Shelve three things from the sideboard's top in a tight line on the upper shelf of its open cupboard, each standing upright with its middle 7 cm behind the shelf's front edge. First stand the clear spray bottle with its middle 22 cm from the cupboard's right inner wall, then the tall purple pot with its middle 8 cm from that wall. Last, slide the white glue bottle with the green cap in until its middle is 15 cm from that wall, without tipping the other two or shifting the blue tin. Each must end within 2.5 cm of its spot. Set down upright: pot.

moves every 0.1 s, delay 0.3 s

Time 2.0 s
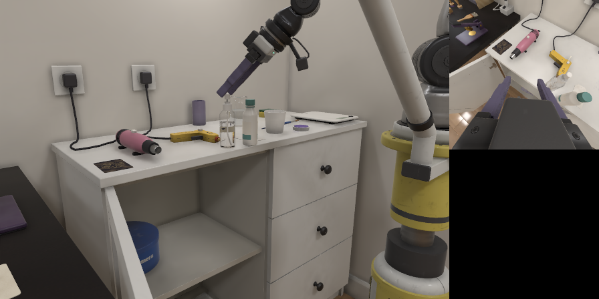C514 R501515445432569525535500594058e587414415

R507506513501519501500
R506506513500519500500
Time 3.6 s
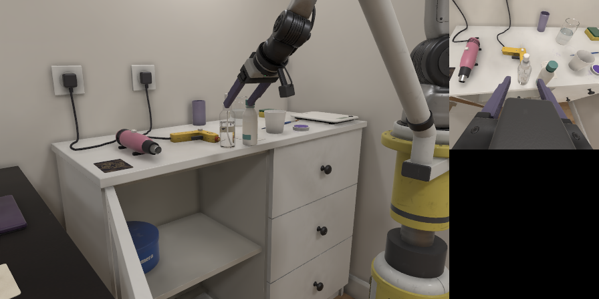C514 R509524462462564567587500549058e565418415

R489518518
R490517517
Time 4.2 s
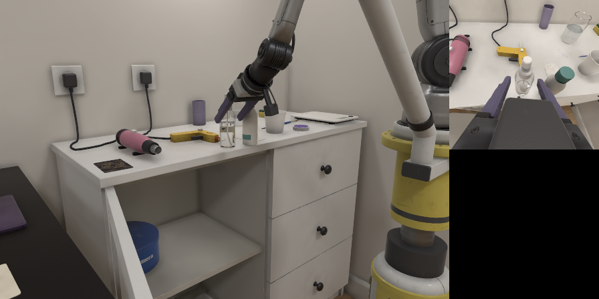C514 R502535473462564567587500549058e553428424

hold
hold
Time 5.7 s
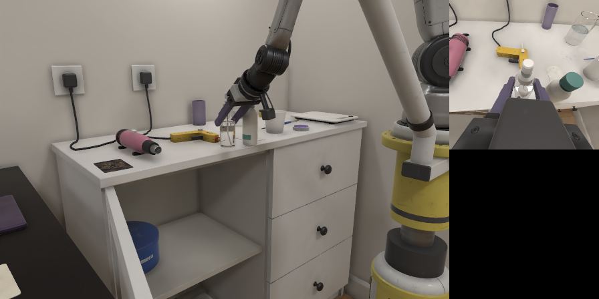C514 R501535475459564564584500554040e554428426

R503480492500482500500
R505480491500482500500
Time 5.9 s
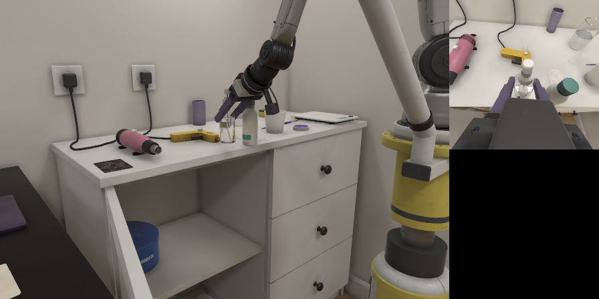C514 R500533475454564561580500561040e556427426

R513483485500484500500
R523486477500486500500
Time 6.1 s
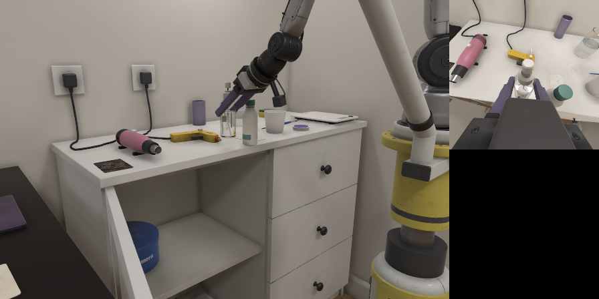C514 R501528473446564554571500571040e563424426

R527501474500489500500
R525523476500494500500
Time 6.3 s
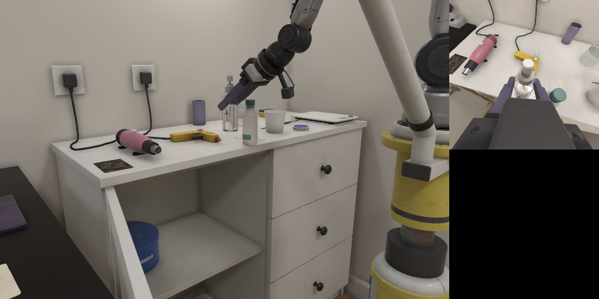C514 R504523469438564545558500581040e574419424

R518541482500497500500
R508550491
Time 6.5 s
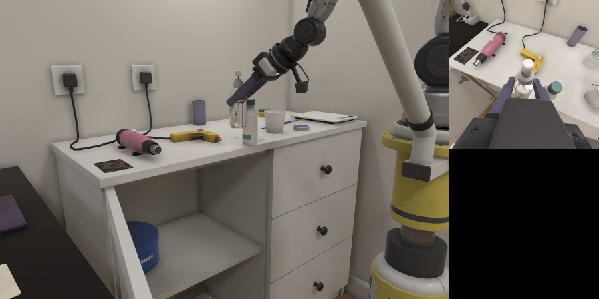C514 R508522465435564540552500585040e579418423

R501554496
R499555498
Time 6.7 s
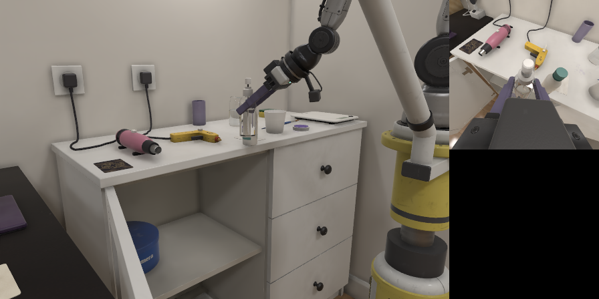C514 R514532459433564538549500587040e576422424

R499555499500499500500
R499555498
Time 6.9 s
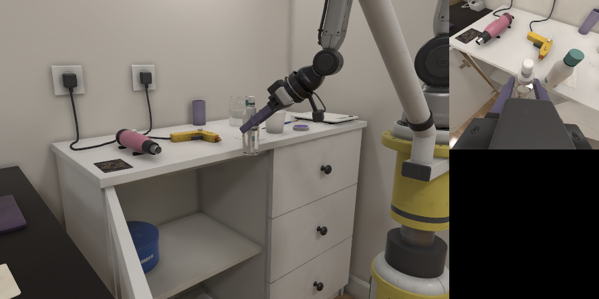C514 R514544458433564537549500587040e566432429

R499554498
R498554499500499499500
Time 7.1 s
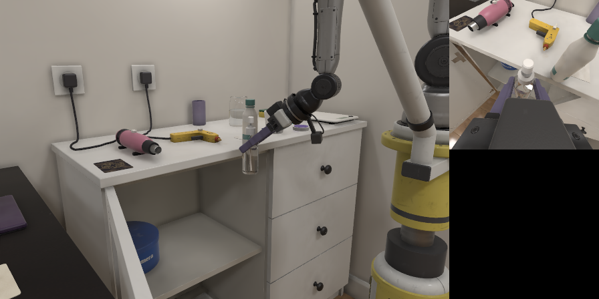C514 R514556458433564537548500588040e557443434

R498554499
R498554499e480557510
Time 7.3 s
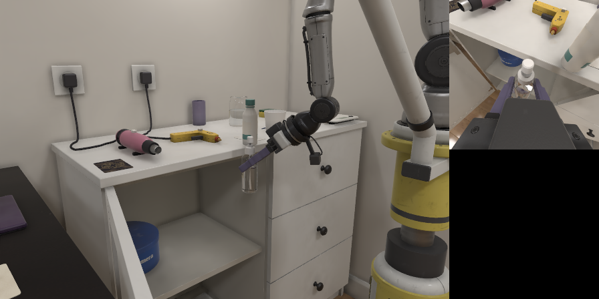C514 R513568458432564537548500588040e551456437

R494554501
R488553504
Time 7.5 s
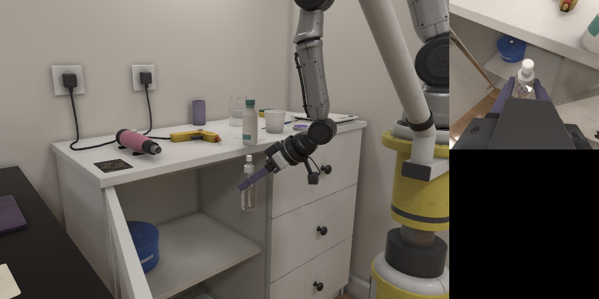C514 R513578458432564536547500588040e548462439

R483549507499499500500
R478544510
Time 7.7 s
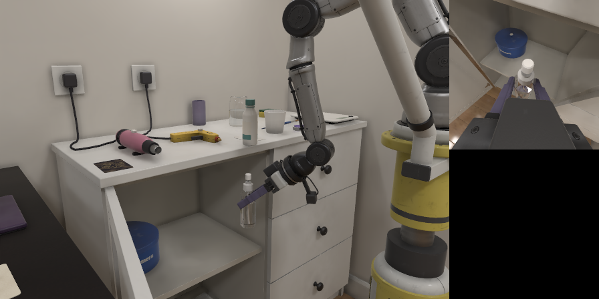C514 R511593458432564536547500588040e542481441

R476536512
R478528511
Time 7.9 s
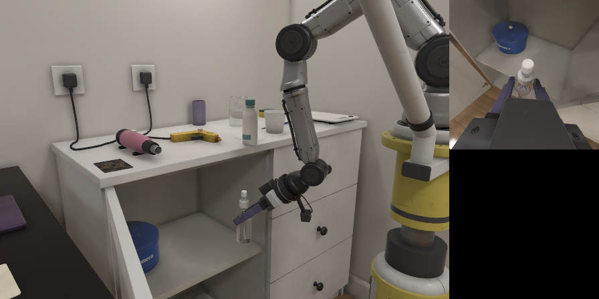C514 R509602459432564536547500588040e540487442

R483519509
R488512506
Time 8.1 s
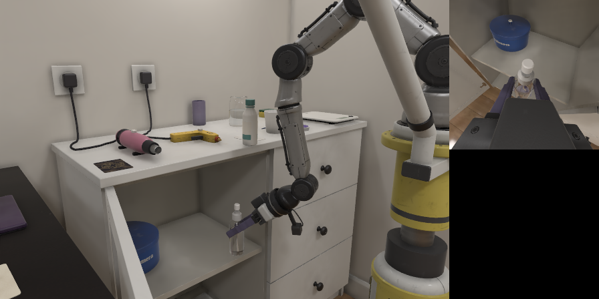C514 R502613462432564535546500589040e538500444

R493507503
hold
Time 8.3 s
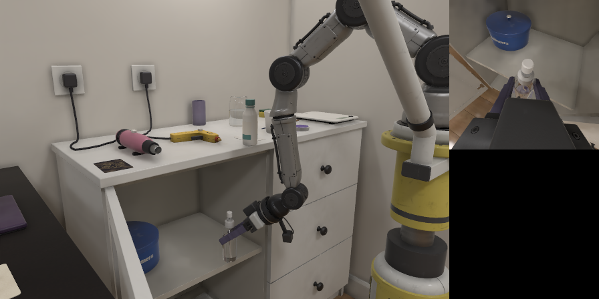C514 R499617464432564535546500589040e537503444

hold
hold
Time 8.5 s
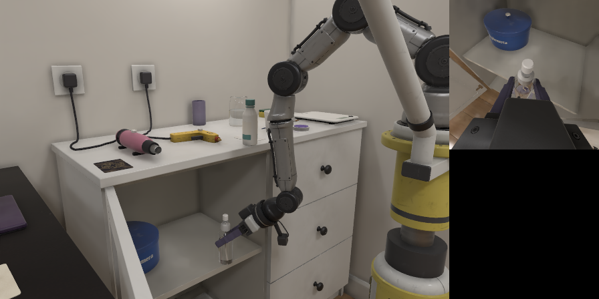C514 R497620465432564535546500589040e537506444

R495501503
R489504506
R481507509
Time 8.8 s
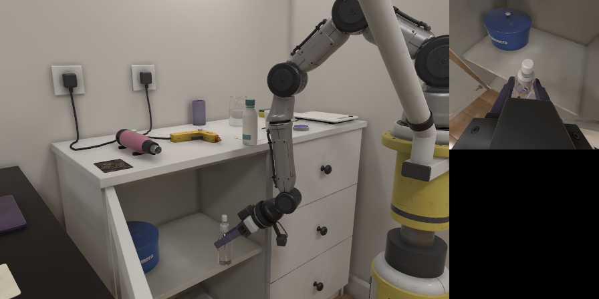C514 R497620465432564535546500589040e537506444

R475509512
R472507514
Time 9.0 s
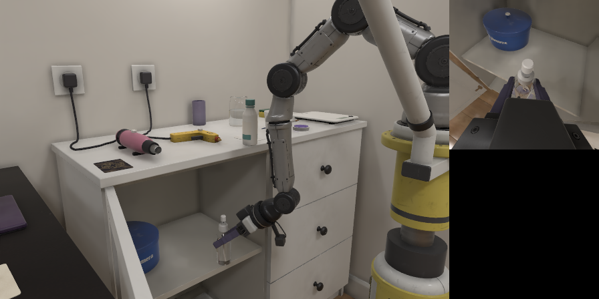C514 R495620466432564535546500589040e536507444

R474506514
R476504512
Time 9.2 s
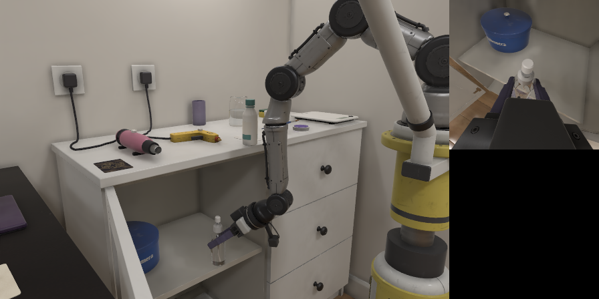C514 R489623469432564535546500589040e535510445

R478503511
R481502509
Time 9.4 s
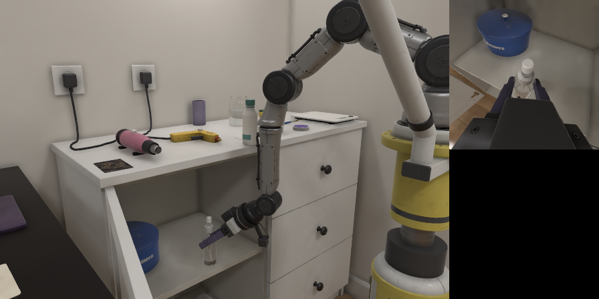C514 R484624471432564535546500589040e534511445

R485503508
R490505505
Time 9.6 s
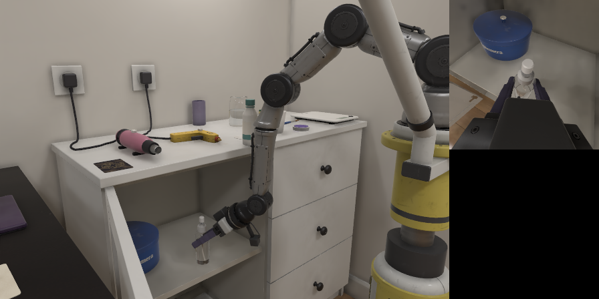C514 R479625474432564535546500589040e533512446

R494507503
R497506501
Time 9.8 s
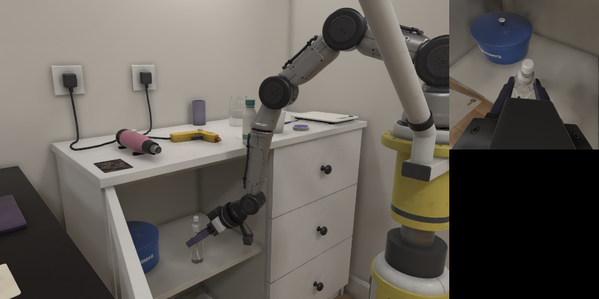C514 R475626476432564535546500589040e532514447

R499505500
hold
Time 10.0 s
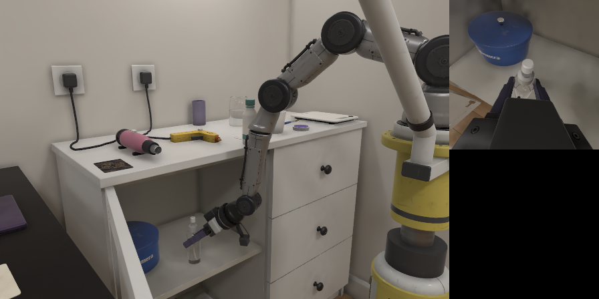C514 R473627478432564535546500589040e532516447

hold
hold
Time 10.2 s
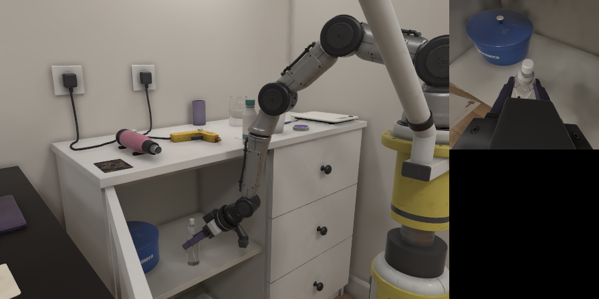C514 R473628478432564535546500589040e532517447

hold
R501501500500500500539
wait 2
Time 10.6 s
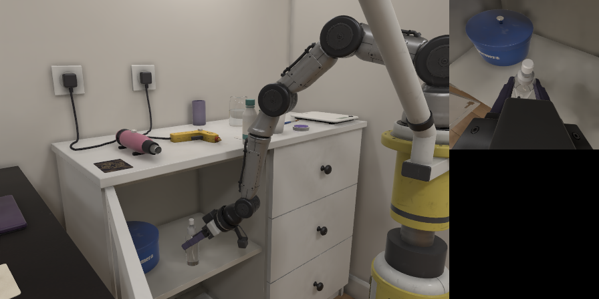C514 R472628478432564535546500589040e532518447

hold
hold
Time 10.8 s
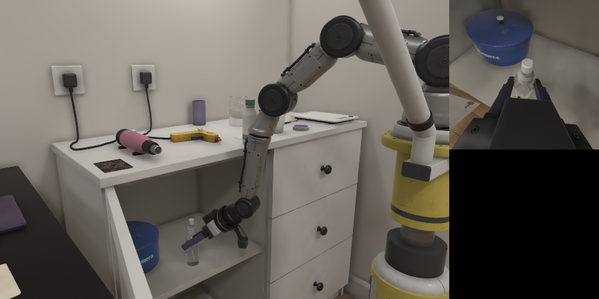C514 R473629478432564535546500589057e532518447

hold
R501499499
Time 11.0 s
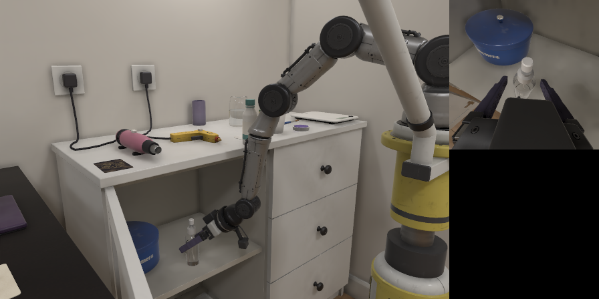C514 R473629478432564535546500589079e532518447

R507497496
R514494493
R525490488
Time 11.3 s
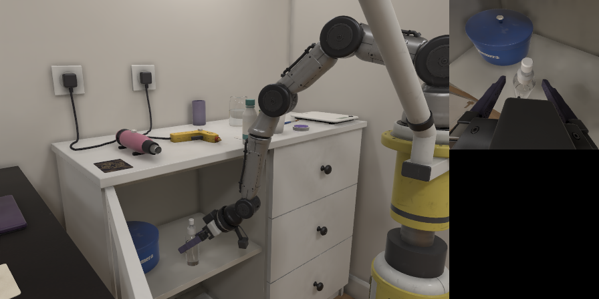C514 R473629478432564535546500589079e532518447

R535485482
R542483479
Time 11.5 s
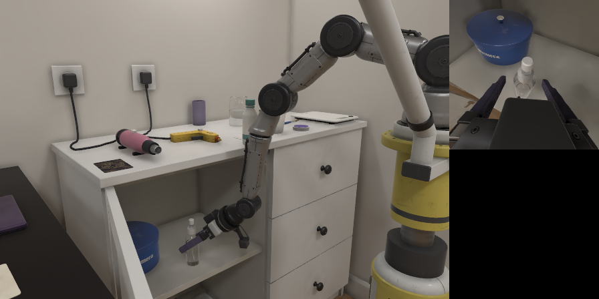C514 R475628476432564535546500589079e532516446

R544481478
R545478479
